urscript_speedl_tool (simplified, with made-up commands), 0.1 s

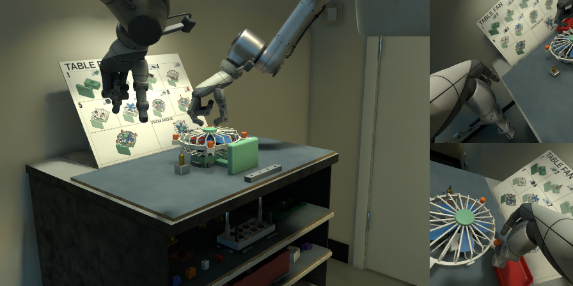R -21 257 1207, 1 100 0, -100 0 -3, 14, tips 16 30 122, 18 72 124, 7 47 80, -11 43 72. L -167 155 865, 0 100 0, 64 0 -77, 73, tips 9 10 133, 17 -112 134, 7 -47 81, -11 -44 72. Camera 346, 0 25 97, 100 2 0

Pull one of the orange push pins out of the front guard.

right: speedl(in_tool([0.000, -0.004, 0.039, 0.00, 0.00, 0.00]), a=5)
right: rq_move(221)
right: set_thumb([0.000, 0.000, 0.000])
right: set_index([0.000, 0.000, 0.000])
right: set_middle([0.000, 0.000, 0.000])
right: set_ring([0.000, 0.000, 0.000])
left: speedl(in_tool([0.000, 0.000, 0.000, 0.00, 0.00, 0.00]), a=5)
left: rq_move(75)
left: set_thumb([0.000, 0.000, 0.000])
left: set_index([0.000, 0.000, 0.000])
left: set_middle([0.000, 0.000, 0.000])
left: set_ring([0.000, 0.000, 0.000])
